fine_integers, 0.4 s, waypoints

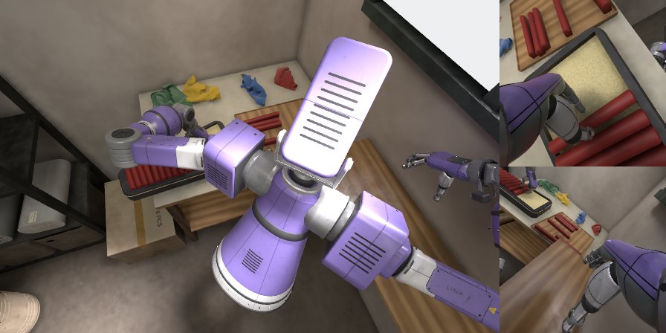R 331 -270 372, 0 0 -100, 47 88 0, 96, tips 15 -12 123, 21 106 124, 4 106 125, -13 107 122. L 136 507 84, -41 20 -89, -81 38 45, 17, tips 15 -24 124, 15 -70 125, 7 -44 70, -10 -41 63. Base. Camera -229 -63 1006, 41 30 -86, 60 -80 0
33064,-27034,37238,-7544,-30455,21,9600,1496,-1196,12309,2110,10565,12424,396,10619,12530,-1254,10669,12163,13606,50661,8403,15231,-23965,-5796,1727,1499,-2443,12434,1497,-6981,12527,650,-4360,6981,-981,-4095,6250,0,0,0

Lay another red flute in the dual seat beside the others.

33059,-27035,37240,-7545,-30455,21,9600,1493,-1193,12310,2112,10562,12425,394,10616,12531,-1256,10666,12164,12123,51234,8330,15234,-23966,-5789,1770,1518,-2464,12431,1486,-6913,12528,654,-4340,7319,-983,-4024,6544,-26,0,0
